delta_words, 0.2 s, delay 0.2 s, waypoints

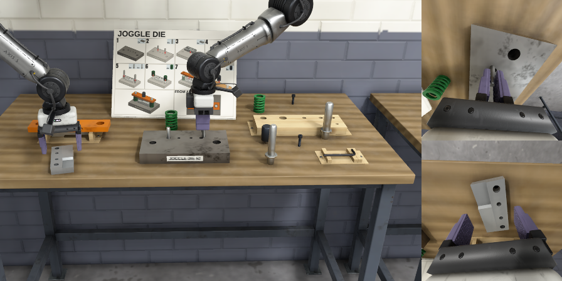R -397 582 1135, 0 100 -1, -97 0 -25, 80. L -15 563 1246, -1 100 0, 7 0 -100, 11. Base. Camera 636, 1 44 90, 100 -2 0

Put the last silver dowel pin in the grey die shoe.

R near 1 L right 4 down 2 near 6 tipaway 0 close 11 B500500500
